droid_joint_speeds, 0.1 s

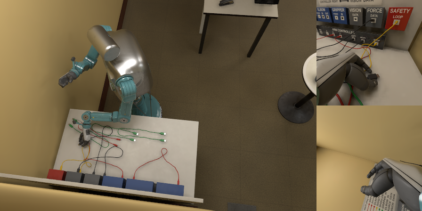R joints 38 2 -45 127 8 -29 136, 372 107 525, -14 81 58, 99 17 0, 17, tips 15 24 125, 15 70 125, 7 43 74. L joints 17 11 -26 88 -40 -87 141, 519 306 13, 70 14 -70, 19 -98 0, 14, tips 16 -27 124, 15 -68 126, 6 -43 74. Torso joints 381. Base. Camera 79 959 1781, -11 -36 -92, -92 39 -4

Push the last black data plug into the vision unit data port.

[0.00, 0.00, 0.00, 0.00, 0.00, 0.00, 0.00, 0.82, 0.000, 0.000, 0.000, 0.000, 0.000, 0.000, 0.000, 0.000, 0.000, 0.00, 0.00, 0.00, 0.00, 0.00, 0.00, 0.00, 0.91, 0.000, -0.029, 0.000, 0.000, 0.020, 0.000, 0.000, 0.000, 0.000, 0.000, 0.000, 0.000, 0.00]
